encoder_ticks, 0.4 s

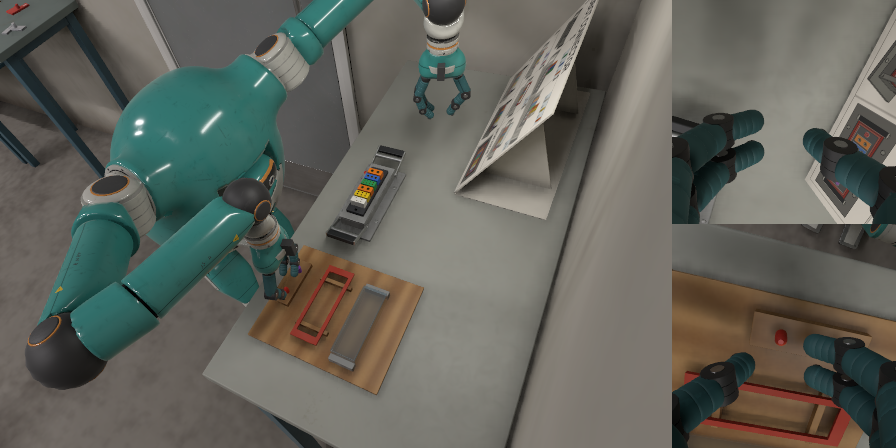R joints 117 72 -72 133 107 -88 -26, 354 -142 59, 0 0 -100, -41 91 0, 32, tips 0 -28 145, 12 21 146, -12 21 146. L joints 132 100 -90 115 -68 95 67, 418 343 127, 0 0 -100, 91 42 0, 25, tips 0 21 145, 12 -21 147, -12 -21 146. Torso joints 405. Base. Camera 785 -373 793, -45 42 -79, 80 58 -15
3379,2863,1230,3565,3269,1048,1750,32,0,-28,145,12,21,146,-12,21,146,3547,3188,1022,3353,1278,3130,2814,25,0,21,145,12,-21,147,-12,-21,146,405,0,0,2048

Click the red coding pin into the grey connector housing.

3370,2861,1226,3568,3258,1053,1752,17,0,-20,145,12,17,146,-12,17,146,3547,3187,1021,3353,1278,3130,2815,25,0,22,145,12,-21,147,-12,-20,146,405,0,0,2048
